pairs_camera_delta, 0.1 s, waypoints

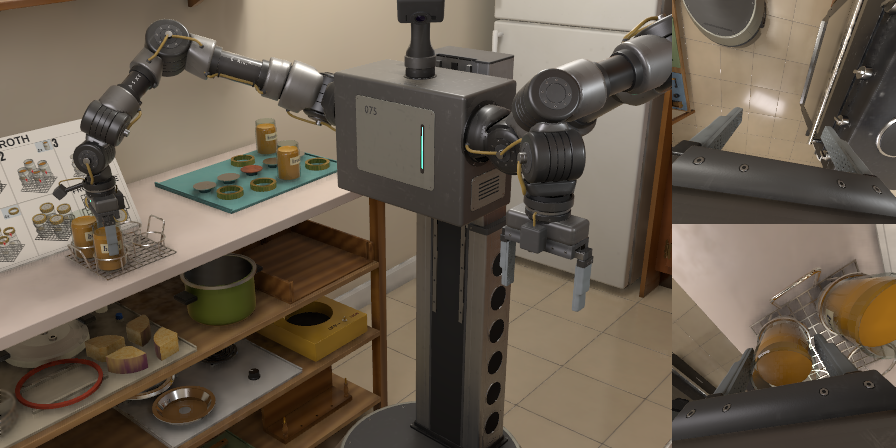R -512 42 1819, 4 92 39, -46 -33 82, 80. L 308 97 1204, 4 92 39, 70 26 -66, 110. Base. Camera 801, -4 -92 -39

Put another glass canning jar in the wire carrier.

R: position x=+0 y=-6 z=-3 rotation rx=-0.2 ry=+0.1 rz=-0.2 | L: position x=+0 y=-1 z=+0 | base forward=+1 left=+0 turn_left=+0.0
